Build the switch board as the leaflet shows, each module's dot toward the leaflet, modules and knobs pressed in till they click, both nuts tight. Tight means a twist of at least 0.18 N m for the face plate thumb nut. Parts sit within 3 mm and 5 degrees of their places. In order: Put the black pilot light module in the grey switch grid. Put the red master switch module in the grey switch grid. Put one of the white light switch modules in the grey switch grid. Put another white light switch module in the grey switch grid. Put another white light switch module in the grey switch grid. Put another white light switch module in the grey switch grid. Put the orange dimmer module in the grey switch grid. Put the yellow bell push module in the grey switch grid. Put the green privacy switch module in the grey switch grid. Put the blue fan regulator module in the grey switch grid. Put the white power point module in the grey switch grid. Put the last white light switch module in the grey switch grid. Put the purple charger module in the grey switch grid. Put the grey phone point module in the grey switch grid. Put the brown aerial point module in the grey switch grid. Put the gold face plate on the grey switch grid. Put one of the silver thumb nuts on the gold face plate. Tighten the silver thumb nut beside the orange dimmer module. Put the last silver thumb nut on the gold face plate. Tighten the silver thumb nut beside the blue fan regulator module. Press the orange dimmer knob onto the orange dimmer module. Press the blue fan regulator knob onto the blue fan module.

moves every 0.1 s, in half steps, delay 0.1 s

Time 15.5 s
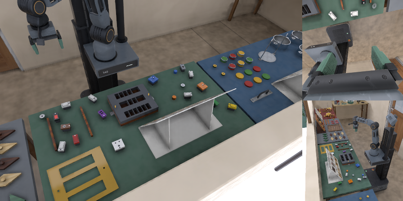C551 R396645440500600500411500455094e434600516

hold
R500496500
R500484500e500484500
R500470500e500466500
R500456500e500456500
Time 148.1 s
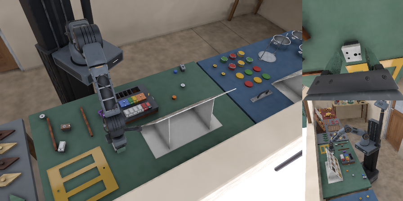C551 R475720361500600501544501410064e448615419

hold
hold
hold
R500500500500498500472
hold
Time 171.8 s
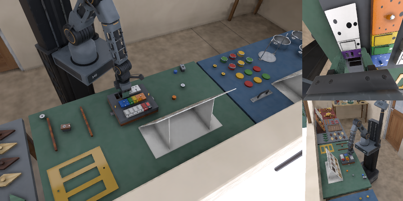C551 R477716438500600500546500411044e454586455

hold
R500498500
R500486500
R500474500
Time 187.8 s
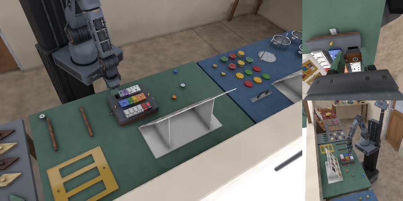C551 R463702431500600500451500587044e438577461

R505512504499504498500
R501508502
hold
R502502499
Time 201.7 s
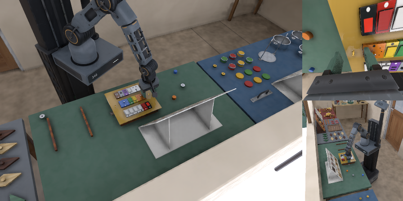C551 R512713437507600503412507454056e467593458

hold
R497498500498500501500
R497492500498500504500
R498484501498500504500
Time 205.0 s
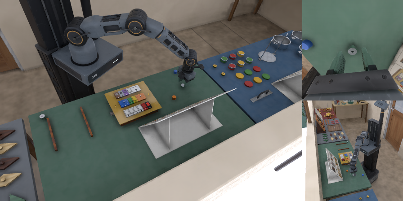C551 R566719465500600501554501416046e493627474

hold
R500508500
R498518501
R497524500
R499522498
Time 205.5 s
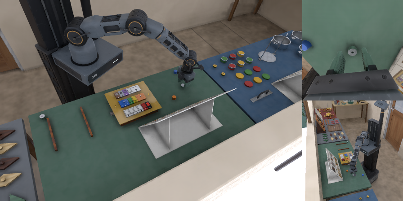C551 R566721465500600501554501416046e493628474

R500516500
R500510500
hold
hold
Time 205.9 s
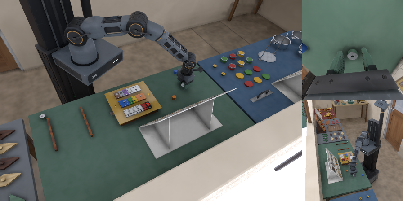C551 R566725465500600501554501416046e494630474

hold
R500500500500500500470
hold
hold
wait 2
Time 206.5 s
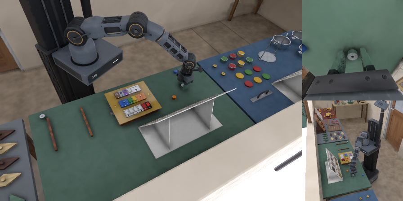C551 R566725465500600501554501416036e494631474

hold
hold
hold
R497492500500498500500
R494478499500496500500
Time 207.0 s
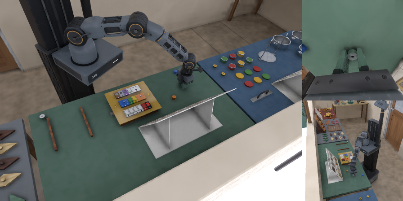C551 R566725465500600501554501416025e494631474

R484458492500486500500
R467438482500470500500
R443428470500450500500
R421428459498432501500
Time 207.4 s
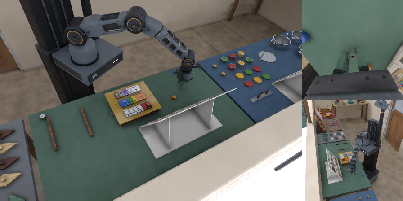C551 R562717464500600501564500423025e491621473

R402438450498416501500
R393452445498406501500
R389472440500402500500
R388488441498402501500
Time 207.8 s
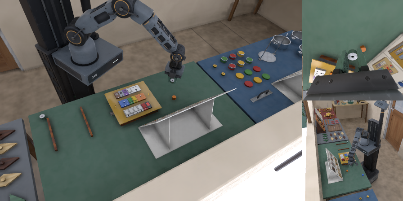C551 R543704454501600500596499471025e478601469

R393498445498408501500
R405500451498416501500
R423506459498432501500
R443512470498450501500
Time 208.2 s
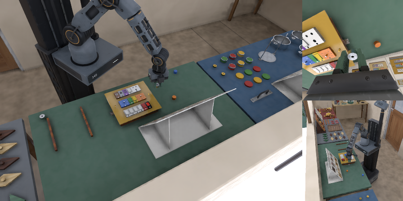C551 R521702442501600500593499537025e467591464

R461516481501468502500
R480516490501484502500
R494514495500494500500
R499510498
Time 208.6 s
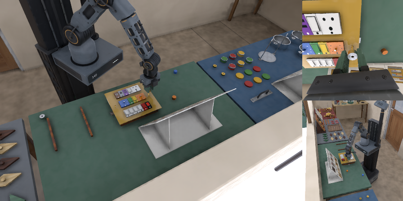C551 R512705437500600500580500560025e464590461

hold
hold
hold
R502502499
R502504499
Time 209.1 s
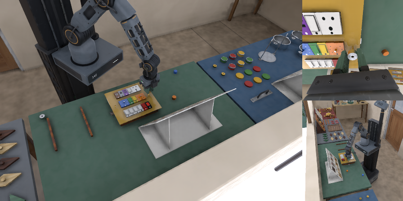C551 R511707437500600500579500561025e464590460

R502508499
R500508500
R500508500
R500508497
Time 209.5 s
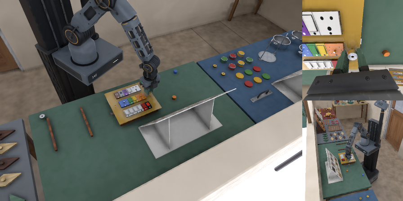C551 R512708437500600500579500561025e465591460

R500508497
R502506499
R502506499
R502508499
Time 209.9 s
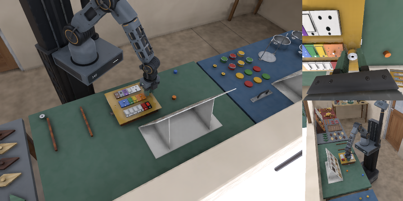C551 R512710436500600500579499561025e466592459

hold
R502508499
hold
hold
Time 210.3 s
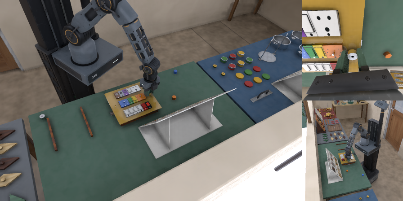C551 R512711437500600500579500561025e467593459

hold
R500504497
hold
R502504499
R502502499
